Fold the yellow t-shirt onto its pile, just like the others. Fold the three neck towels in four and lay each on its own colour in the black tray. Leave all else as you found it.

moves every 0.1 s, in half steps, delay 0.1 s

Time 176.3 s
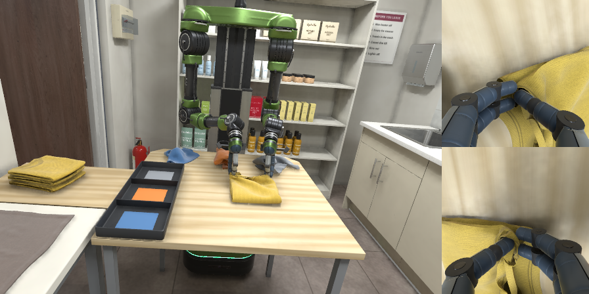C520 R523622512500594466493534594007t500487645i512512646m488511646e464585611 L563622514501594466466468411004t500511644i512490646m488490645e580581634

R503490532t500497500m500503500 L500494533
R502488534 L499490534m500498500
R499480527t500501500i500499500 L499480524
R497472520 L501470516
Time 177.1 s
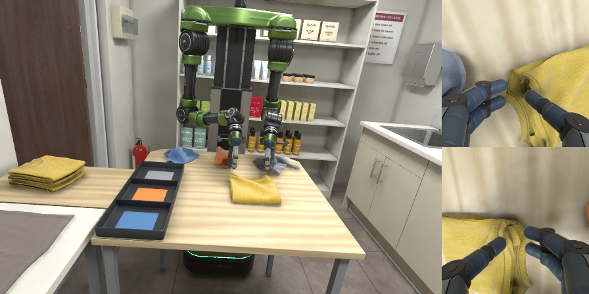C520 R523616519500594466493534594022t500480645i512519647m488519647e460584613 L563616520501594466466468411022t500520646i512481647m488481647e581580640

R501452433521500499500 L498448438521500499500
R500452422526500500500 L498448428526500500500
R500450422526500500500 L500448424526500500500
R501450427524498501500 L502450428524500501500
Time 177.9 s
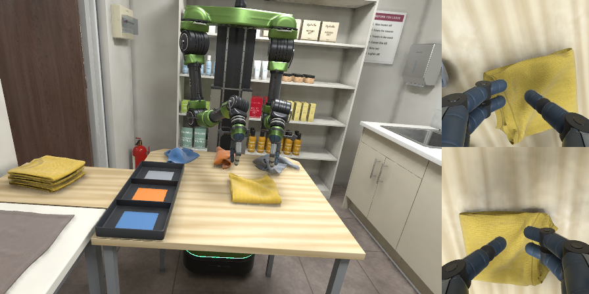C520 R523603502500599486492514599022t500480645i512519647m488519647e476583593 L563604504500599485466486407022t500520646i512481647m488481647e576585608

hold
hold
hold
hold
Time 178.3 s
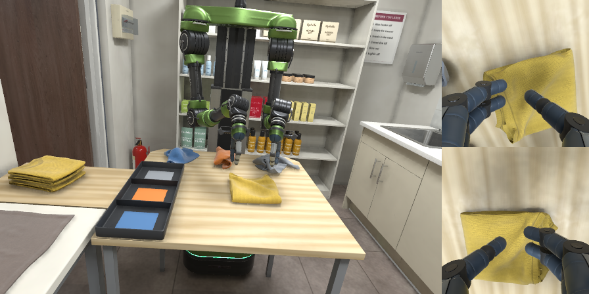C520 R523603502500599486492514599022t500480645i512519647m488519647e477583593 L563603503500599486466487407022t500520646i512481647m488481647e576585607

hold
R499500502 L499500502
hold
hold
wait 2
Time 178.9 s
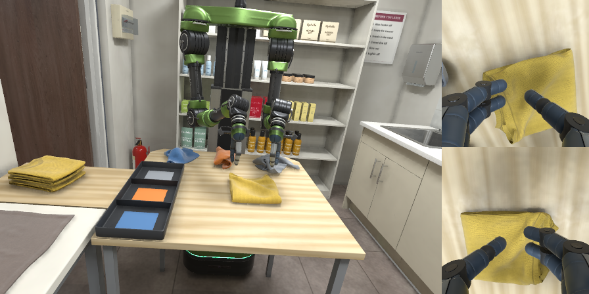C520 R523603501500599486492514599022t500480645i512519647m488519647e477583593 L563603503500599486466487407022t500520646i512481647m488481647e576585607

R499506472507500500500t500494500i500506500m500506500 L496506472508500499500t500506500i500494500m500494500
R498514443516498499500 L492514441516498499500
R499524419521498499500 L490520414523498500500
R500530409524496498500 L493522401526498500500
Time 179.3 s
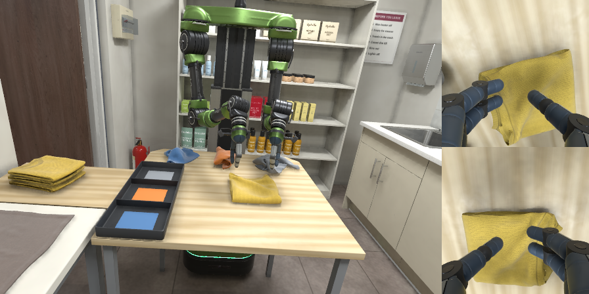C520 R524604497500600490492509599031t500475645i512524647m488524647e478582589 L563605499501600490467491406032t500525646i512476647m488476647e576584602

R501530407526496500500 L494522397526498500500
R502524406526496500500 L495522398526496500500
R502522406524496501500 L497522399524496501500
R501522407523496500500 L499524403523496500500
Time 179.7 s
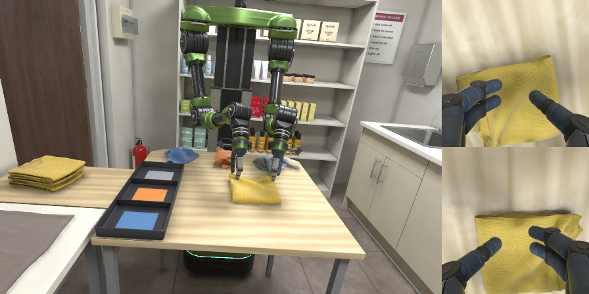C520 R524609482500600505490495599034t500474645i512525647m488525647e484576574 L562609482501600505468505405034t500526646i512475647m488475647e574580581

R498528428516496499500 L499528426517498501500
R497532452 L497534452
R497534475 L494538475
R499534484 L494538488
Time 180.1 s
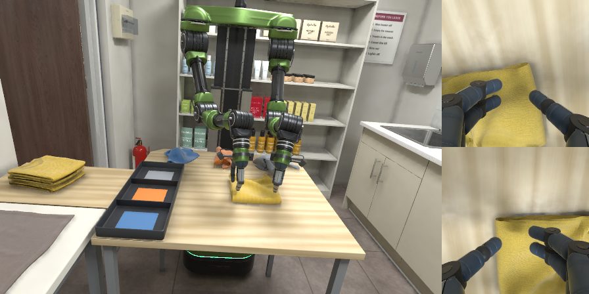C520 R524614471499599514488486598034t500474645i512525647m488525647e487569560 L562614471500599515469514406034t500526646i512475647m488475647e573573565

R500536487 L495536491
R500538487 L497538490
R500536490 L499536492
R499532494 L499532494
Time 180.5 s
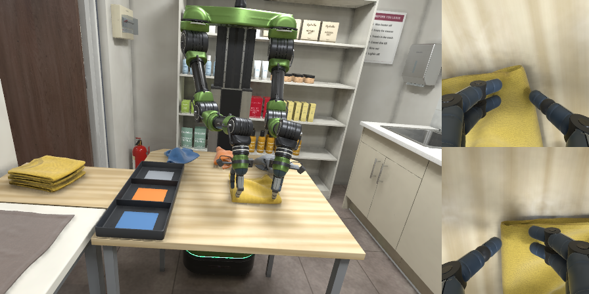C520 R524620469500599514488486598034t500474645i512525647m488525647e488567558 L561620469500599515469514406034t500526646i512475647m488475647e573573564

R498528499 L500526497
R498524503 L498524499
R498524506 L499522502
R498522506 L499522502
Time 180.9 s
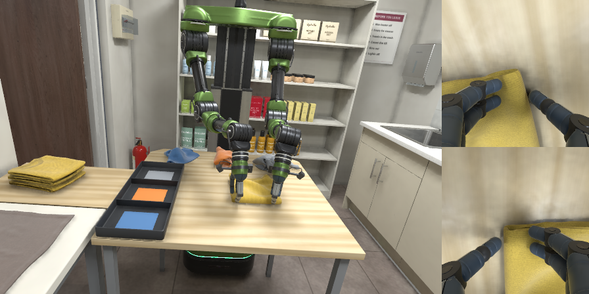C520 R524625468500599514488486598034t500474645i512525647m488525647e488567558 L561625468500599515469514406034t500526646i512475647m488475647e573572563

R498516503
hold
hold
L500502503
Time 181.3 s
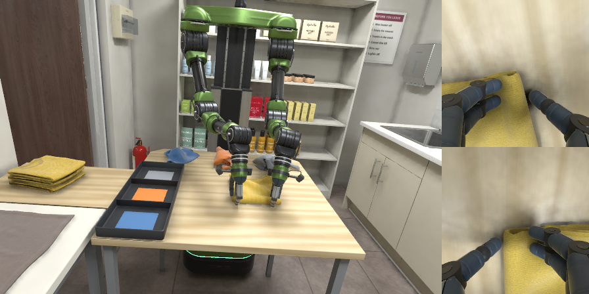C520 R524627468500599514488486598033t500474645i512525647m488525646e488567558 L561627468500599514469514406034t500526646i512475647m488475647e573572563

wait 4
R501500506t500505500i500495500m500496500 L501500506t500495500i500505500m500505500
R501502508 L503500510
R501502511t500505500i500495500m500496500 L503500512t500495500i500505500m500505500
R503502512t500505500i500495500m500496500 L503502512t500495500i500505500m500505500
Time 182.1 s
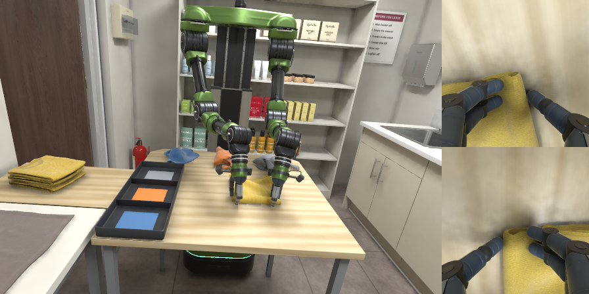C520 R524627469500599514488486598028t500477645i512522647m488523646e488567558 L561627469500599515469514406028t500523646i512478647m488478647e573573564

R503502512t500505500i500495500m500496500 L504502511t500495500i500505500m500505500
R503504512t500505500i500495500m500496501 L504502511t500495500i500505500m500505500
R501504511t500505500i500495500m500496501 Lt500494500i500505500m500505500
Rt500505500i500495500m500496500 Lt500494499i500505500m500505500
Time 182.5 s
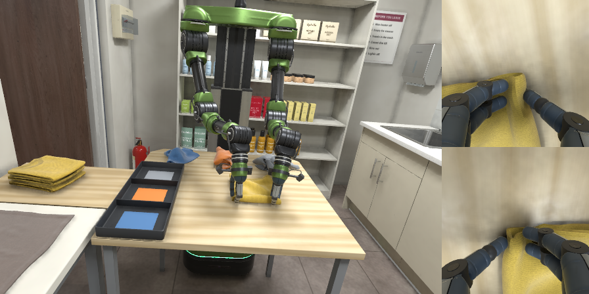C520 R524627470500599513488487598018t500483646i512517647m488519646e487568559 L562627470500599514469514406017t500518646i512483646m488483646e573573565

Rt500505500i500495500m500495500 Lt500494499i500505500m500505500
Rt500506500i500494500m500495500 L500504503t500494500i500505500m500505500
Rt500506499i500494499m500495500 Li500505500m500505500
Rt500507499i500493499m500495500 Lt500494500i500506500m500506500
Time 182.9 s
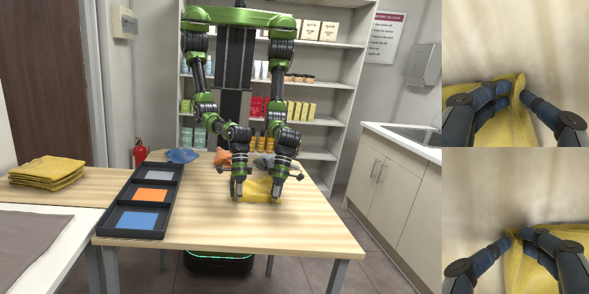C520 R524627471500599514488487598010t500487646i512513647m488515647e487568560 L562627471500599514469514406009t500513646i512487647m488487647e573574566

Rt500503499i500494499m500499499 Lt500498499i500507499m500507499
Ri500494499m500499499 Lt500495498i500504498m500504498
Rt500501499i500494499 Lt500488495i500509496m500509496
R500504503i500494500m500499500 L502504501t500479490i500515493m500515493
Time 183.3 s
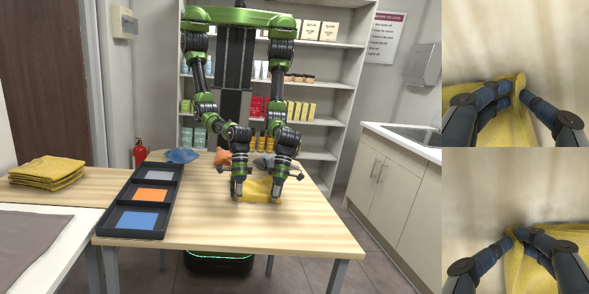C520 R524627471500599514488487598006t500488646i512508647m488515647e487568560 L562627471500599514469514406007t500513647i512489648m488488648e573574566

R500502503i500494499 L502502501t500472485i500522490m500521490
R500500503t500503499i500498499 Lt500473485m500521490
R501496506t500510496i500493496m500494498 L500498503m500521490
R502492507t500519491i500487493m500487495 L501492506
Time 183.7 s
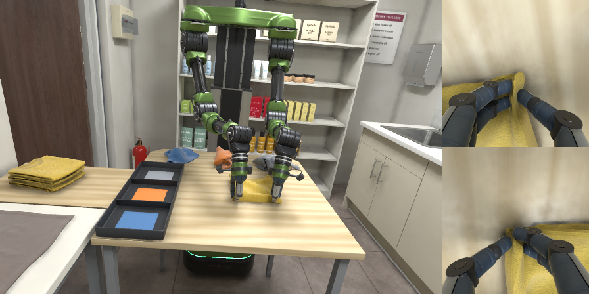C520 R524627471500599514488486598005t500488646i512505647m488516647e487568560 L562627471500599514469514406003t500509646i512489647m488489647e573574566

R501486508t500525486i500481490m500481492 L501486508
R501482508t500524486i500480489m500482492 L500482510
R500474510498500499500m500484493 L500474513497500500500
R499466517494500501500 L499468517493500500500
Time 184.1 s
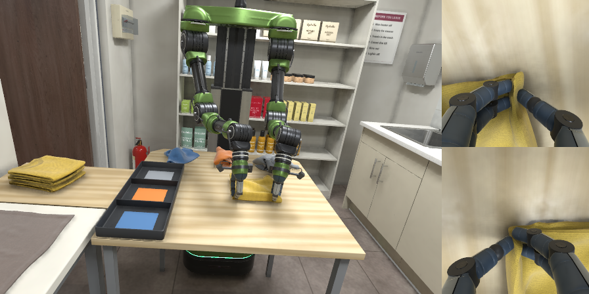C520 R525625471500599514488487598000t500491645i512505646m488511645e487569561 L562625472500599514469514406003t500509646i512489647m488489647e573574566

R499460522490500500500 L499460522490500500500
R498458526487500500500 L499456524487500500500
R498458526487500500500 L499454524487500500500
R499456527487500500500 L501454521487500500500
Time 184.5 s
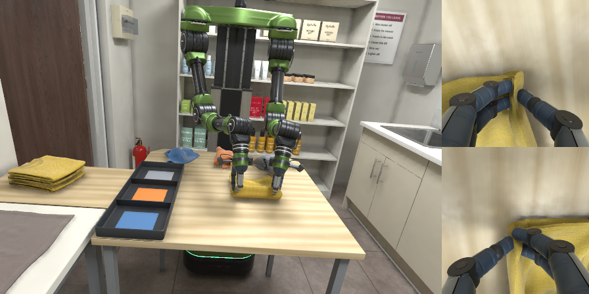C520 R525619474500600508488492599000t500491645i512504646m488511645e486572564 L562619474500600509469509405003t500509646i512489647m488489647e573576571

R499456527487500500500 L501456521487500500500
R500456526487500500500 L501458521487500500500
R501462521 L501466521490500500500
Ri500481490 L501476516
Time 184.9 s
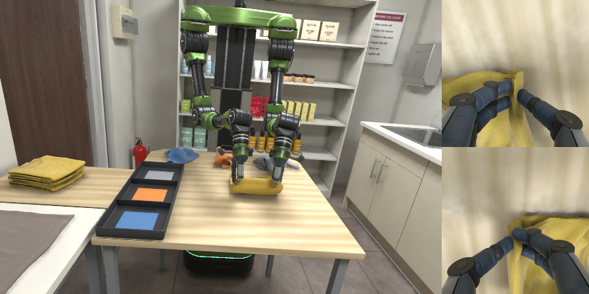C520 R525613478500600501488499599000t500491645i512504646m488511645e485575570 L562613477500600502469502405003t500509646i512489647m488489647e574578576

hold
hold
R499498502
hold
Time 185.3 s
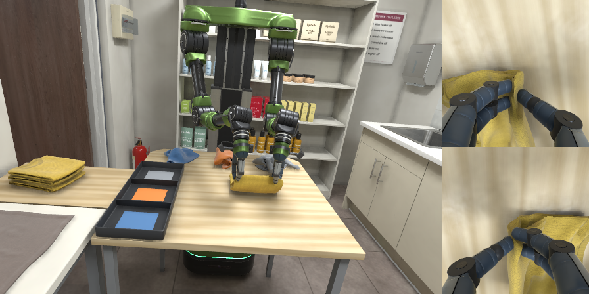C520 R525611479500600500488500599000t500491645i512504646m488511645e485575571 L563611479500600500469500405003t500509646i512489647m488489647e574579578

hold
hold
R498498503
R498498503 L500496503
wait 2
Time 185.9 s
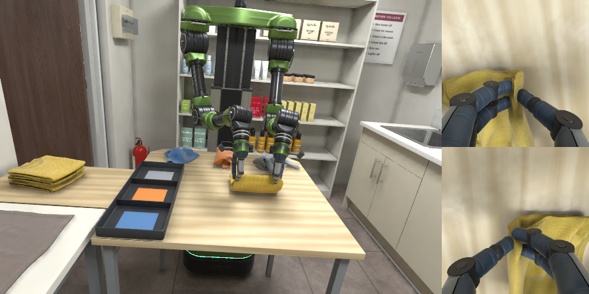C520 R525611479500600500488500599000t500491645i512504646m488511645e485575572 L563611479500600500469500405003t500509646i512489647m488489647e574579578

hold
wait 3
R500480510 L498480509
R501460518 L498460519
R500444526 L499444524
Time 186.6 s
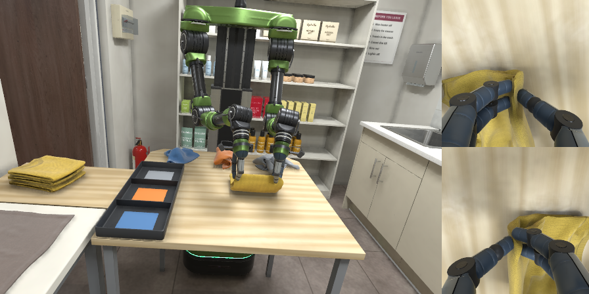C520 R525609480500600500488500599000t500491645i512504646m488511645e485575572 L563609479500600500469500405003t500509646i512489647m488489647e574579578

R500438530 L499440527
R500438530 L499438527
R498438529 L499440527
R496440528 L498438526
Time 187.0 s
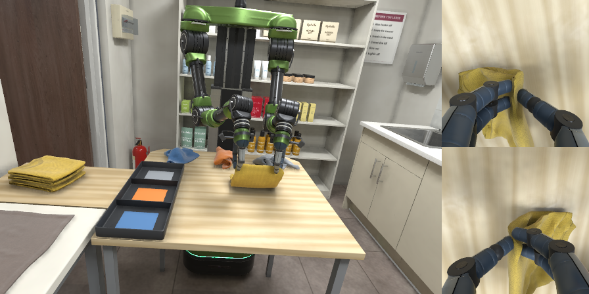C520 R525600484500600500488500599000t500491645i512504646m488511645e485576573 L563600483500600500469500405003t500509646i512489647m488489647e574579579

R495440526 L498438526
R495438526500500500500 L499438527
R495434526 L499438527
R495430519496502499500 L500432520497500500500
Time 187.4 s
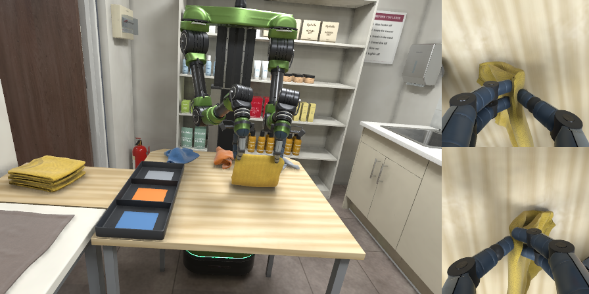C520 R524591488500600500488500599000t500491645i512504646m488511645e485576572 L562591487500600500469500405003t500509646i512489647m488489647e574579578

R495426514493504500500 L497426513493502500500
R497422508492504501500 L498420506491502498500
R498420503490504500500 L497418500490502500500
R497418500490504500500 L498420499490502500500
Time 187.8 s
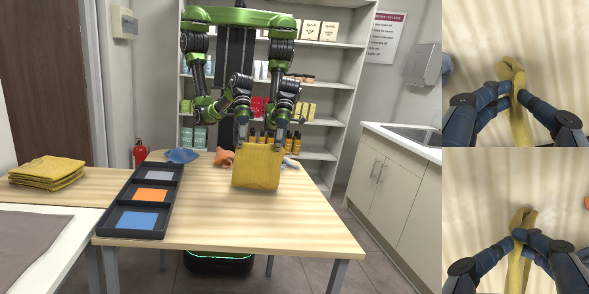C520 R524580489500600496489504599000t500491645i512504646m488511645e487575571 L562580489500600497468497405003t500509646i512489647m488489647e573578575

R497420500490504500500 L498422499490502500500
R499418502490504500500 L497422500490502500500
R499420502492504501500 L499420502490504500500
R502418501490504500500 L500418500490504500500
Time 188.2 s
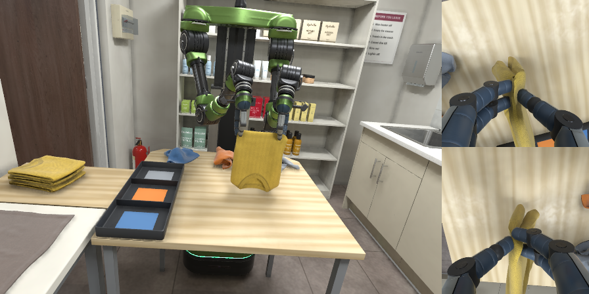C520 R524567489500600491491509599000t500491645i512504646m488511645e490572567 L562568488500600491467492406003t500509646i512489647m488489646e573576570

R502422501490504500500 L501422498490502500500
R500440503 L501442498
hold
hold
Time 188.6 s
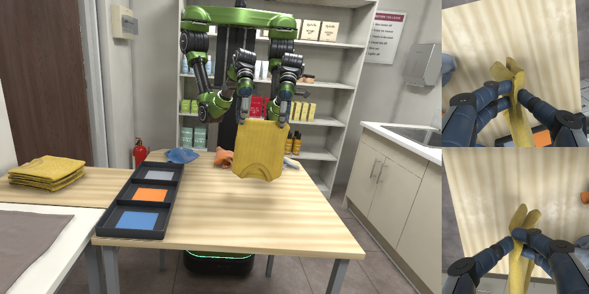C520 R524556489500599486493514599000t500491645i512504646m488510645e493569563 L562557487500599486466487407003t500509646i512489647m488489646e572573564

hold
hold
hold
hold
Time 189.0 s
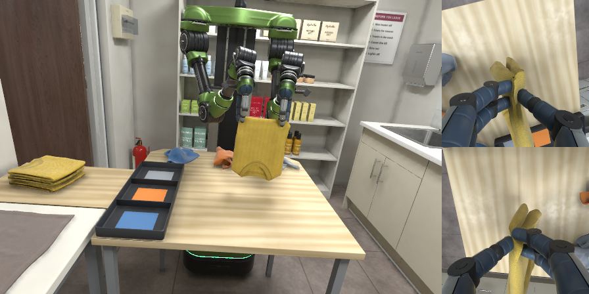C520 R524555489500599486493514599000t500491645i512504646m488510645e494568562 L562556487500599486466487407003t500509646i512489647m488489646e572572563

hold
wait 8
R499498502
B498500500
B491498500
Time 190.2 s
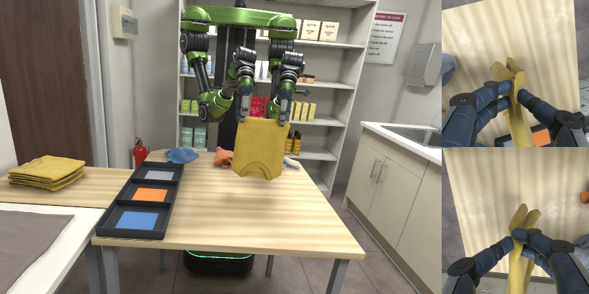C520 R524555489500599486493514599000t500491645i512504646m488510645e494568562 L562556487500599486466487407003t500509646i512489647m488489646e572572563

B478495499
B464492499
B452490499
B444488499
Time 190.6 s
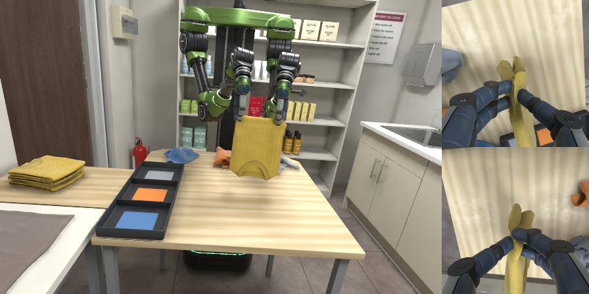C520 R522556498500599486493514599000t500491645i512504646m488510645e492568571 L560557497500599487466488407003t500509646i512489647m488489646e570572571

B440487499
B440487499
B444488498
B451489498
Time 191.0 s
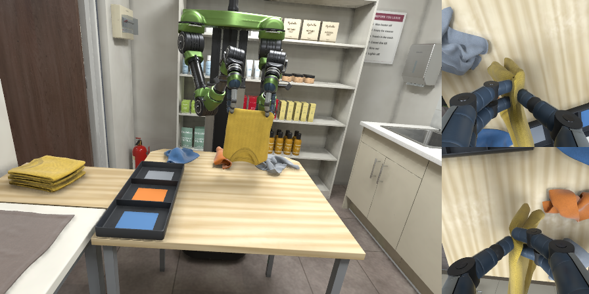C520 R515555525500599486494514599000t500491645i512504646m488510645e486568595 L553556524500599486466487407003t500509646i512489647m488489646e564572595

B462491499
B474494500
B488497500
B498496498
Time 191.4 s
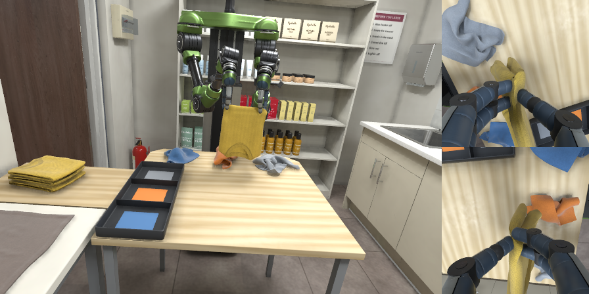C520 R511555540500599486494514599000t500491645i512504646m488510645e482568612 L549555538500599486466487407003t500509646i512489647m488489646e560572612

B503489496
B504479493
B505469489
B505461486
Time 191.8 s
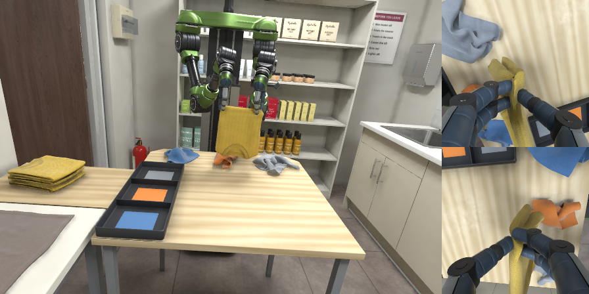C520 R505556537499599486495514599000t500491645i512504646m488510645e477568612 L543557535499599487464487407003t500509646i512489647m488489646e555572611

B506453483
B507447481
B508441479
B509436477
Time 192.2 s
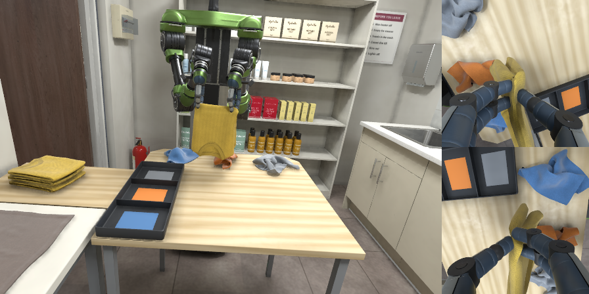C520 R475555536499599486501514599000t500491645i512504646m488511645e454568612 L513556532499599486459487410003t500509646i512489647m488489646e532572607

B510433476
B510431475
B509429475
B509429475
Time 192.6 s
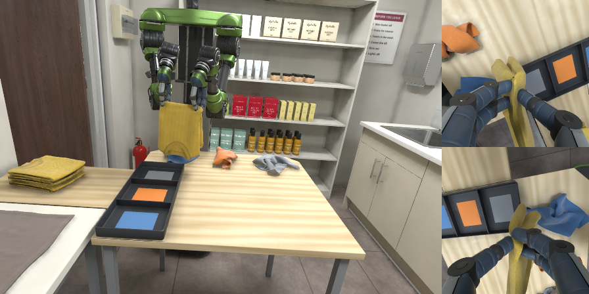C520 R436555535498599486508514599000t500491645i512504646m488511645e422568612 L474556527498599486453487413003t500509646i512489647m488489646e499572601

Li500521490 B509431475
B509434476
B508438478
L503498502500502500500 B508443480
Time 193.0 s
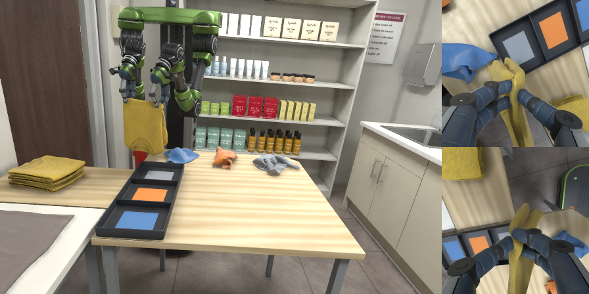C520 R397555537497599486515514598000t500491645i512504646m488511645e388568615 L434556527497599487447487416003t500509646i512489647m488489646e464572599

B507450482
B506457484
B505465487
R506498502 B504473490
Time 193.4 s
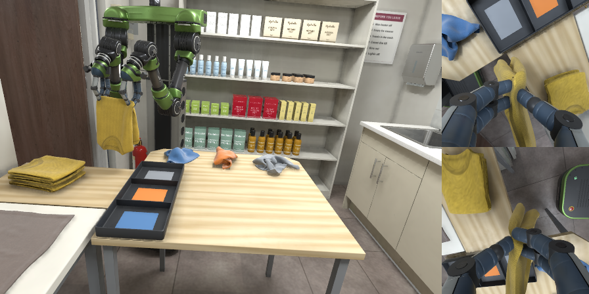C520 R369555540497599486520514597000t500491645i512504646m488511645e363568619 L405556529497599487442487419003t500509646i512489647m488489646e438572598

B503483494
B501492497
hold
hold
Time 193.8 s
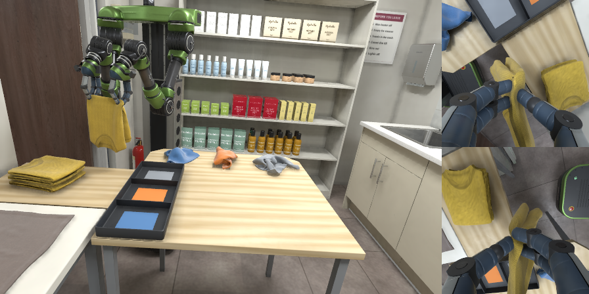C520 R360555541496599487521514597000t500491645i512504646m488511645e353568620 L397556529497599487441487420003t500509646i512489647m488489646e428572599

hold
hold
hold
L496498502
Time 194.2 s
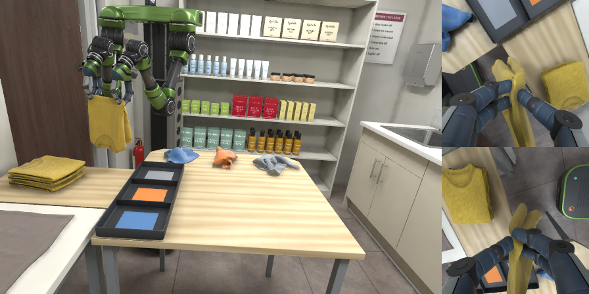C520 R362555541496599487521514597000t500491645i512504646m488511645e353568620 L398556529496599487441487420003t500509646i512489647m488489646e429572599

hold
hold
hold
hold
